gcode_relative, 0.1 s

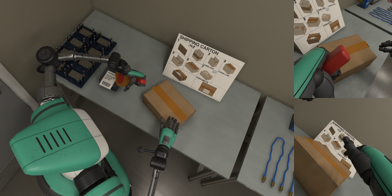R 493 -94 977, 51 34 -79, 65 45 62, 0, tips 55 104 75, 21 110 122, 4 111 125, -13 109 121, -32 102 104. L 478 136 1059, -20 -62 -76, -98 13 15, 47, tips -27 22 105, 20 -39 64, 5 -39 64, -11 -34 62, -21 -38 63. Base. Camera 133 -267 2122, 30 30 -91, 82 -57 8

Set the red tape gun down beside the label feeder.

T1 G91 G1 X0.0 Y0.0 Z0.0 A0.0 B0.0 C0.0 S0.1
T2 G91 G1 X-6.8 Y-0.4 Z-6.8 A1.9 B1.2 C-2.0 S48.3
